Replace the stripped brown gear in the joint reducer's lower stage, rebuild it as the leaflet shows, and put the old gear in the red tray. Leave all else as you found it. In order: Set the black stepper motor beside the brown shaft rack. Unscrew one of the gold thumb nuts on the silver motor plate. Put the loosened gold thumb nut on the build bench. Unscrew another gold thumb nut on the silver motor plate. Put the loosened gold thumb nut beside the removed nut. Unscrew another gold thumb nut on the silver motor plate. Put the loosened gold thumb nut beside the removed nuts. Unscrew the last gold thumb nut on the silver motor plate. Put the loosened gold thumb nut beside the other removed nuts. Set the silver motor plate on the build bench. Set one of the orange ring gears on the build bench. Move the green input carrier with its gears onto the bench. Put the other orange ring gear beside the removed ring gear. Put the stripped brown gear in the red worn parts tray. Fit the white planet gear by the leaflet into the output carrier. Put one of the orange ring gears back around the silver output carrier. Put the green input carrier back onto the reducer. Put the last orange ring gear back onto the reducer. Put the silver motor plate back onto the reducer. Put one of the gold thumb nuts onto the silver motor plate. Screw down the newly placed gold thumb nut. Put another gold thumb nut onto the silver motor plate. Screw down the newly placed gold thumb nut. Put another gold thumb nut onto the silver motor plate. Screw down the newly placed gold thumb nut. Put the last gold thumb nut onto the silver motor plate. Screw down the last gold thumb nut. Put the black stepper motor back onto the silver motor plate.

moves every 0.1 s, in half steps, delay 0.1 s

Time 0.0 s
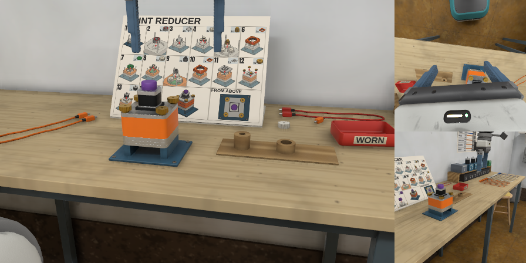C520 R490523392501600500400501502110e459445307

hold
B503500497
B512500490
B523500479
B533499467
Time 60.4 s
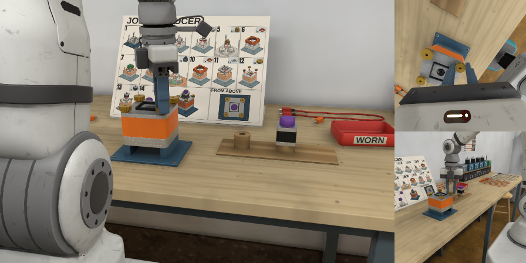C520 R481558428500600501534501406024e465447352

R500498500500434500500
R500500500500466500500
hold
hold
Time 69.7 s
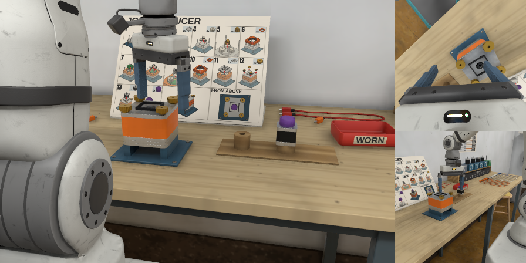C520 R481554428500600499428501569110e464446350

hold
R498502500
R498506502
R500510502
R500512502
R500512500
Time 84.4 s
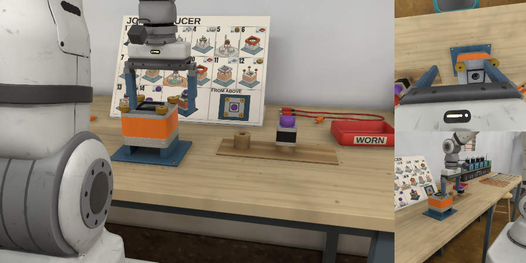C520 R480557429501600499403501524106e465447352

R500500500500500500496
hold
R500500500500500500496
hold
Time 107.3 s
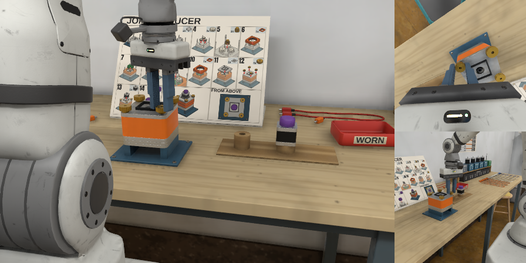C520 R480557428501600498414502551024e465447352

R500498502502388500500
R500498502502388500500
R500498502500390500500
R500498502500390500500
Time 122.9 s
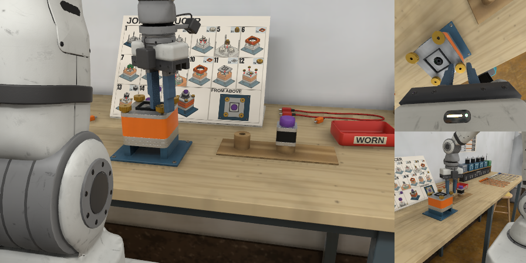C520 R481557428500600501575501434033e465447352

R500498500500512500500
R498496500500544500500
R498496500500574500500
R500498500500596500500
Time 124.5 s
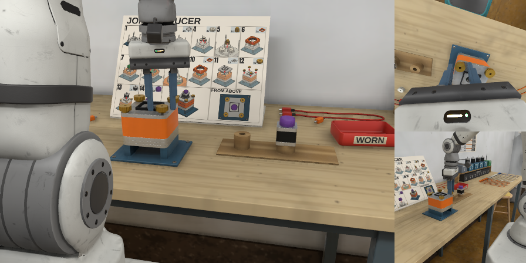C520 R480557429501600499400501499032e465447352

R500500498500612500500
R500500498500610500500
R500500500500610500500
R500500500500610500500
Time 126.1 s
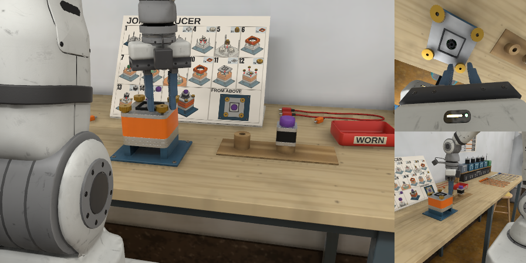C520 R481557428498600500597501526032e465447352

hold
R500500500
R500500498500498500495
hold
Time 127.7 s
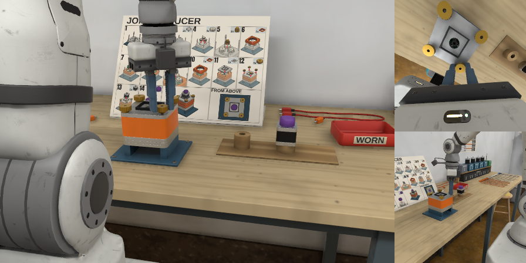C520 R481557428498600500589501545023e465447352

R500496500500390500500
R500496500500390500500
R500498500500390500500
R500500500500388500500
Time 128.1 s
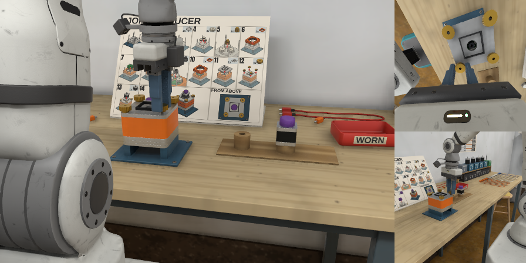C520 R481557429499600499534501594023e465446351

R500500500500388500500
R500498500500388500500
R500498500500390500500
R500498500500390500500
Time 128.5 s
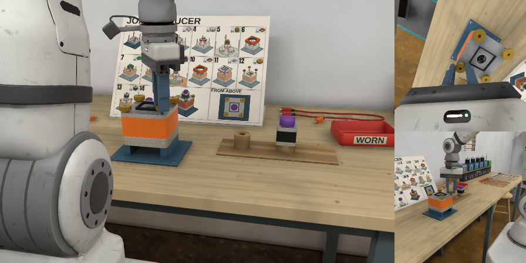C520 R480557429500600499457501590023e465447352

R500500500500390500500
R500500502500388500500
R500500502500388500500
R500500502500388500500
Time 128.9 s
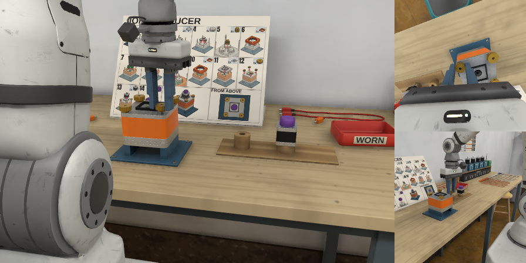C520 R480557428501600499406501533023e465447352

R500500502500390500500
R500500502500390500500
R500498502502390500500
R500498504502388500500
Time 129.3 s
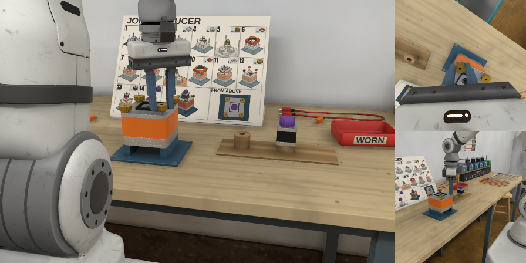C520 R480557428501600499410501457023e465447352

R500498502502388500500
R500500502500388500500
R500500502500390500500
R500500502500390500500
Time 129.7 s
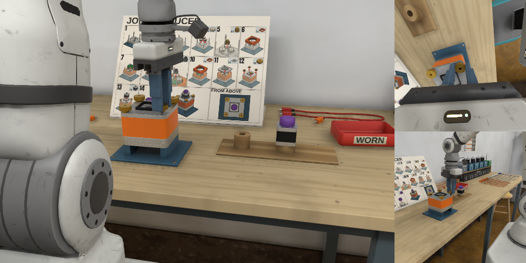C520 R480556428501600501467501406023e465447352

R500500502502388500500
R500500502502390500500
R500498502500400500500
R500498502500416500500
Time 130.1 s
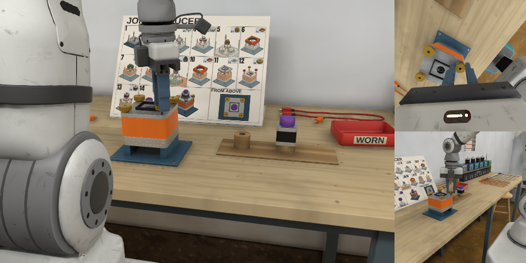C520 R481557428500600501543501410023e465446351

R500500500500448500500
R500500500
hold
hold
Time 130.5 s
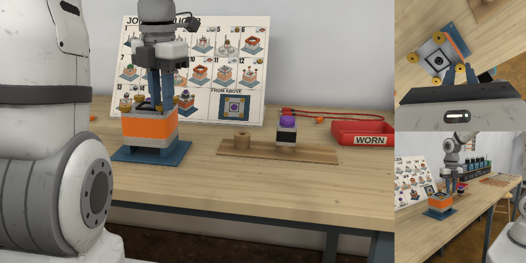C520 R481557428500600501575501434023e465446351

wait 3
R500496500
R500492500
R500488500
R498488500
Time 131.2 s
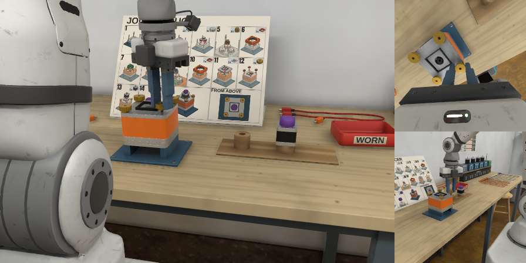C520 R481556428500600501574501433023e465446351

R500490500
R500492500
hold
R500496500
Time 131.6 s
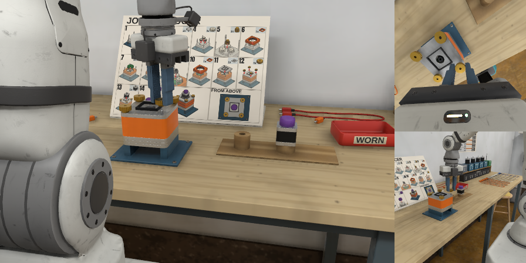C520 R481554428500600501574501433023e464446350

hold
hold
R502500498500506500500
R506498497500512500500
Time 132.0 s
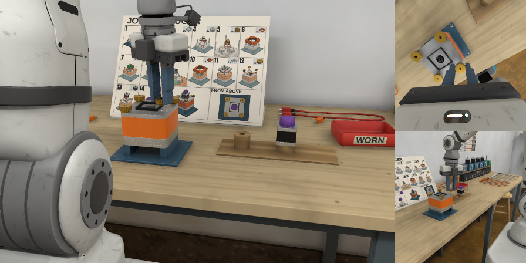C520 R481553428500600501574501433023e464446350

R511496495500522500500
R513496495500530500500
R515496496500536500500
R517494494500538500500
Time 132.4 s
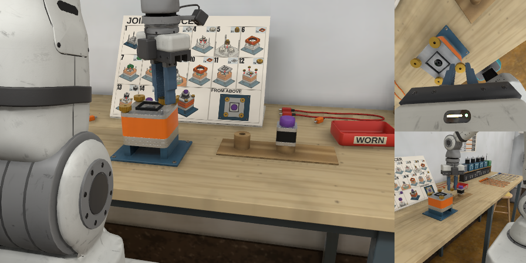C520 R483553427500600501562501421023e465446349

R517494492500540500500
R517496492500540500500
R517498490500540500500
R517498490500540500500
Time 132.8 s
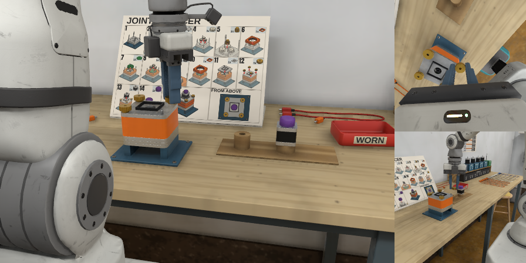C520 R486552426500600501537501407023e465446348

R517498490500540500500
R517500490500540500500
R518504488500540500500
R518504486500540500500
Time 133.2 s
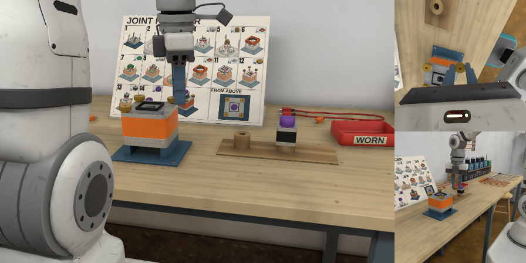C520 R490552424500600501509501400023e465446347

R518504486500540500500
R520504488500540500500
R520504488498540498500
R520506486498540500500
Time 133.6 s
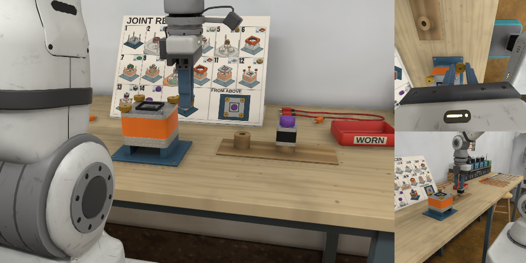C520 R493553421501600501481501402023e466446346

R518506486500540500500
R518506486500540500500
R520504486500540500500
R520506488500540500500
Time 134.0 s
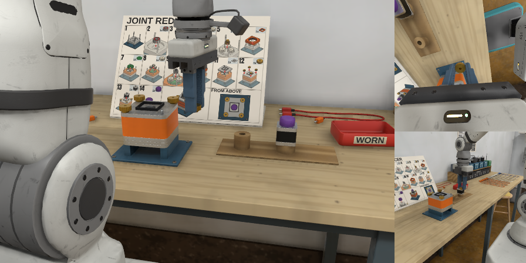C520 R497554418501600501454501411023e467446346

R520506488500540498500
R518506488500540498500
R516506488500540500500
R516508486500540500500
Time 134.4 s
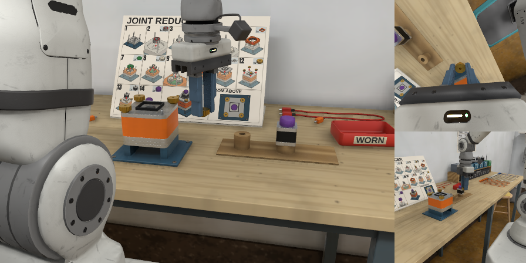C520 R501556416502600501431502428023e467446345

R516512488500540500500
R515516490500540500500
R515518490500540500500
R513522489500540500500
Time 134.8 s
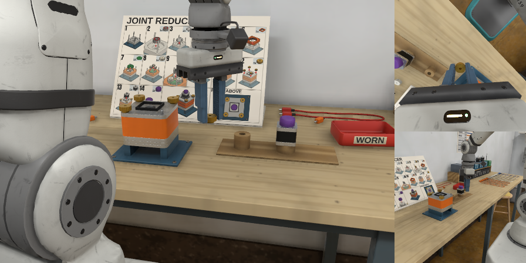C520 R504558414501600500413501451023e468446346

R509526491500540500500
R507530495500540500500
R507538495500540500500
R504544496500540500500
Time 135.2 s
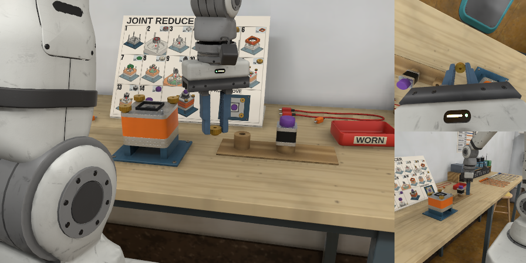C520 R506564412501600500403501478023e470446348

R504550498500540500500
R502552500500540500500
R500550500500536500500
R498544500500532500500
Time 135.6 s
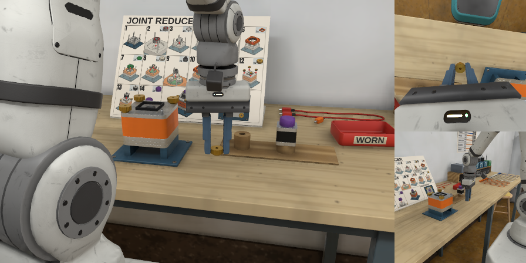C520 R507575412501600499400501506023e474448355

R500534500500526500500
R502524500500520500500
R502512500
hold
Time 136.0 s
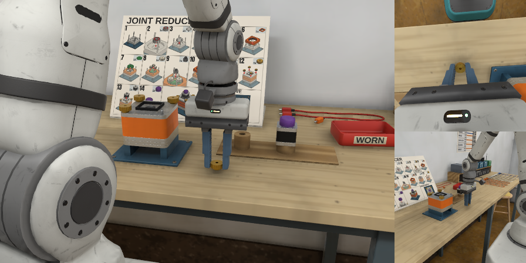C520 R507581412501600499403501523023e477450360

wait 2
R500500500
R498502500
R498504498
R500504498
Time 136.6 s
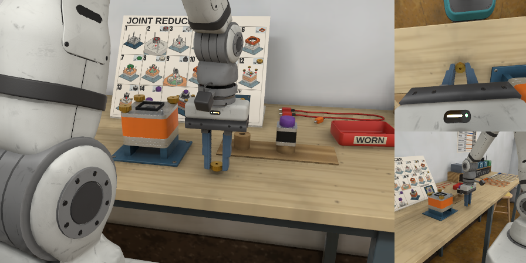C520 R507582412501600499403501523023e477450360

R500504498
R500504500
R500506500
R500506500
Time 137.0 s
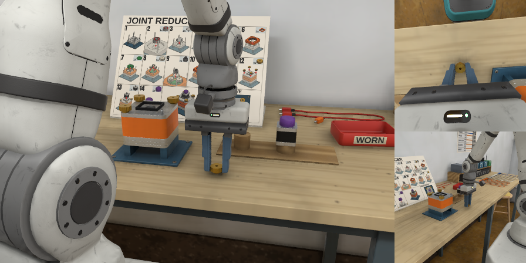C520 R507583412501600499403501523023e478451361

R500506500
R500504500
R500504500
R500500500
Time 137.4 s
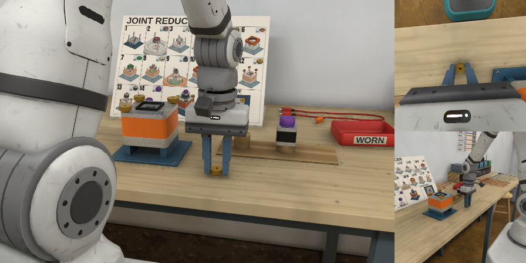C520 R507584412501600499403501523023e478451362

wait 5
R500500500500500500515
R500500500500502500513
hold
hold
hold
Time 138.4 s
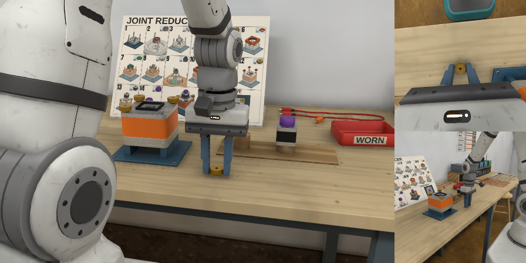C520 R507584412501600499403501524033e478451362

hold
R500484500
R500468500500502500500
R498446498500504500500
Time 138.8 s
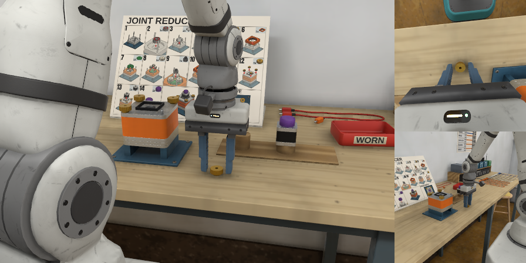C520 R507582412501600499403501524036e478451361

R498434500500508500500
R492430503500520500500
R483436504500532500500
R479450510500538500500
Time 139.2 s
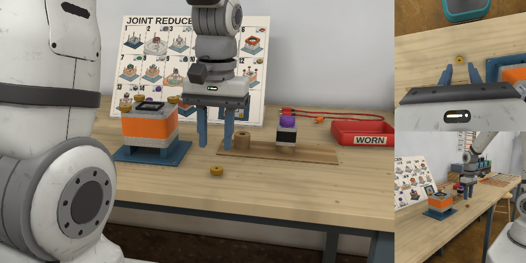C520 R506569412501600499406501534036e473447353

R477462511500540500500
R474474513500540500500
R472478513500540500500
R474480513500540500500
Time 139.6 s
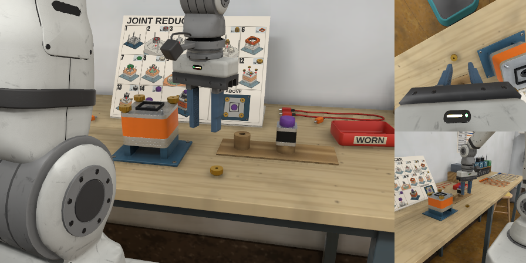C520 R501562415501600499419502558036e469446348

R475480511500540502500
R475480511500540502500
R474480513500540500500
R476482513500538500500
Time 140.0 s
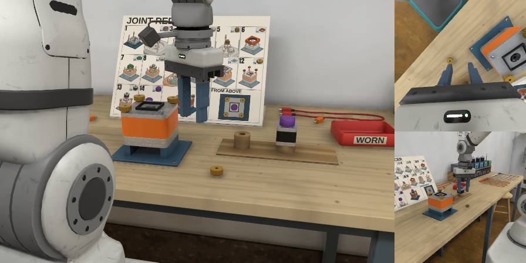C520 R495557417500600498439501579036e467446346

R476482513500538500500
R477482511500540500500
R475480511500540500500
R475482511502540500500
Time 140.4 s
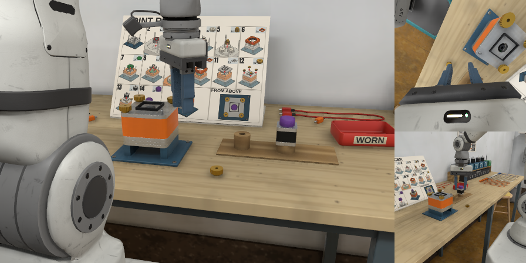C520 R491554420500600498463502593036e465445345

R475484511502540500500
R475488511500540502500
R474490513500540502500
R474492513500540500500
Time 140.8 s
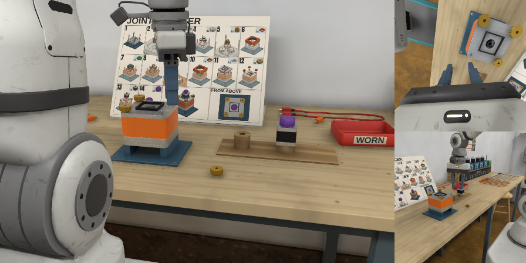C520 R485551422499600499491501600036e464445343

R475492511500538500500
R473494511500538500500
R472498513500540500500
R470500513500540500500
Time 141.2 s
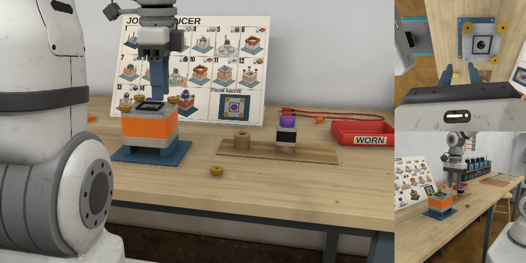C520 R480549424499600499519501598036e463445344

R472500513500540500500
R472500513500540500500
R472500513500540500500
R472502513502540502500
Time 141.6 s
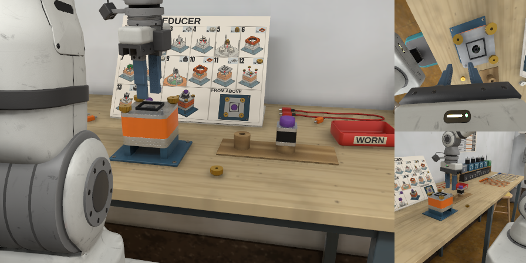C520 R474549427499600499546501589036e463445346

R472502513502540502500
R472502513500540500500
R472502513500540500500
R474504513500540500500
